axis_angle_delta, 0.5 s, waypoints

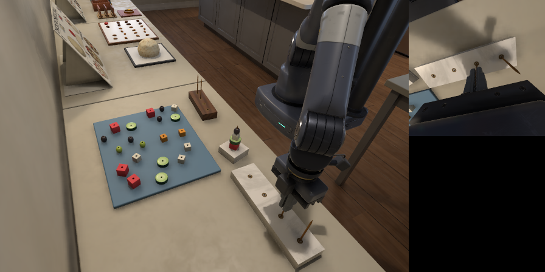R 372 344 83, 0 0 -100, 0 100 0, 3. Base. Camera 714 554 590, -35 -66 -66, -90 43 5

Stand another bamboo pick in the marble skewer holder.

position: 0.1 0.1 -0.5; rotation: 0.44 -0.50 0.75 0.2; gripper: 0.1
base: 0.0 0.0 0.0
